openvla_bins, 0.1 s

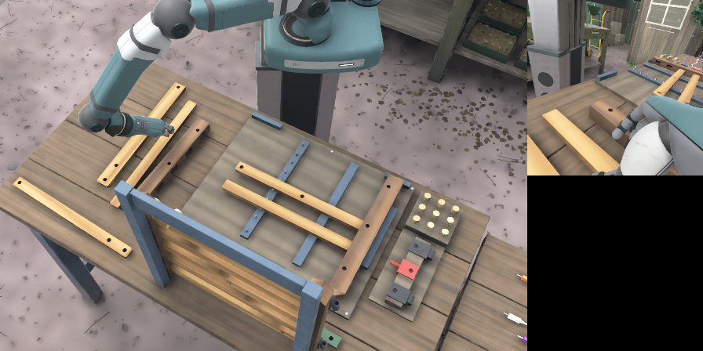R -305 -135 1658, 9 5 99, 98 16 -10, 33, tips 15 14 124, 15 80 125, 6 44 74. Base. Camera 1397, 0 -53 -85

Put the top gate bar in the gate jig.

128 128 128 128 128 128 88 128 128 128 128 128 128 128 128 128 143 128 117
